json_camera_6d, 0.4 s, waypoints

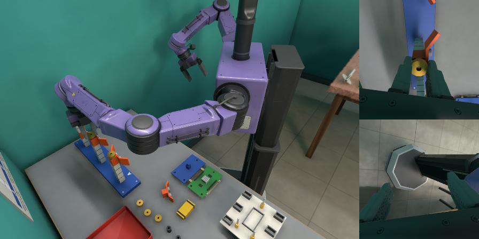R 97 -238 1156, 52 71 47, 78 -17 -60, 94. L -359 56 850, 6 77 64, 84 -39 39, 27. Base. Camera 758, -6 -76 -64
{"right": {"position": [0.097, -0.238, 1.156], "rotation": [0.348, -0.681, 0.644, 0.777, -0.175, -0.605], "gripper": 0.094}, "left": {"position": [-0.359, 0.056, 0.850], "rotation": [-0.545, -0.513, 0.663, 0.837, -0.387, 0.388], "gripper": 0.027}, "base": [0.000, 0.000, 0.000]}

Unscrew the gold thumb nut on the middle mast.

{"right": {"position": [0.096, -0.238, 1.156], "rotation": [0.348, -0.678, 0.647, 0.774, -0.182, -0.607], "gripper": 0.094}, "left": {"position": [-0.360, 0.057, 0.850], "rotation": [-0.997, 0.016, 0.072, 0.045, -0.645, 0.763], "gripper": 0.000}, "base": [0.000, 0.000, 0.000]}
